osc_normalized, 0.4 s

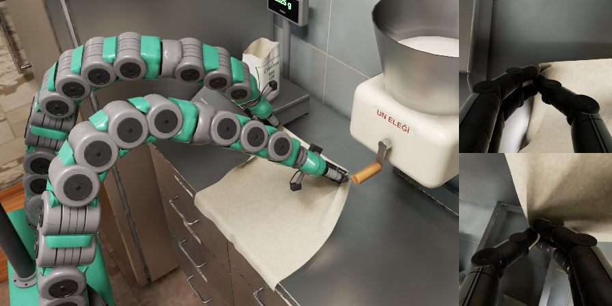R 802 -207 1061, 76 -18 -62, -5 94 -33, 0, tips 0 -6 147, 12 5 148, -12 6 148. L 742 77 1062, 50 12 -86, 22 -98 -1, 0, tips 0 5 147, 12 -5 148, -12 -4 148. Camera 243 -952 1966, 24 71 -66, 92 -38 -6

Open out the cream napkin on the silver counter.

[0.243, 0.052, -0.348, 0.000, 0.000, 0.000, 1.00, 0.000, 0.000, 0.000, 0.000, 0.000, 0.000, 0.000, 0.000, 0.000, 0.242, 0.058, -0.348, 0.024, -0.007, 0.004, 0.99, 0.000, 0.000, 0.000, 0.000, 0.000, 0.000, 0.000, 0.000, 0.000]
